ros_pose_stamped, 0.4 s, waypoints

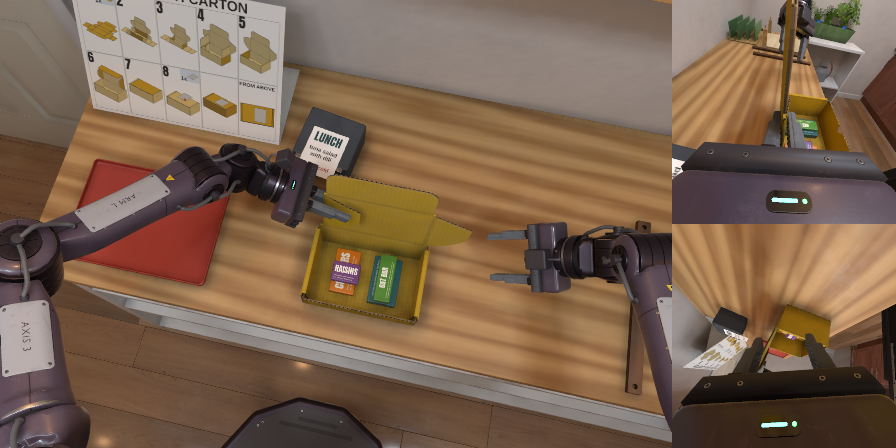R 545 -268 1031, 5 70 -71, -90 -28 -34, 60. L 565 12 1038, -5 -93 -36, -100 1 10, 8. Base. Camera 217 -52 2023, 31 7 -95, 22 -98 0
right_pose: {position: {x: 0.5446, y: -0.2675, z: 1.0306}, orientation: {x: -0.778, y: 0.499, z: 0.184, w: 0.334}}
right_gripper: {position: 0.0601}
left_pose: {position: {x: 0.5645, y: 0.0124, z: 1.0379}, orientation: {x: 0.599, y: -0.569, z: 0.367, w: 0.428}}
left_gripper: {position: 0.0083}
base: {forward: 0.0000, left: 0.0000, turn_left: 0.000}

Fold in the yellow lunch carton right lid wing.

right_pose: {position: {x: 0.6221, y: -0.2536, z: 1.0315}, orientation: {x: -0.644, y: 0.613, z: 0.313, w: 0.333}}
left_pose: {position: {x: 0.5654, y: 0.0121, z: 1.0356}, orientation: {x: 0.601, y: -0.568, z: 0.368, w: 0.425}}
left_gripper: {position: 0.0002}
base: {forward: 0.0000, left: -0.0001, turn_left: 0.000}
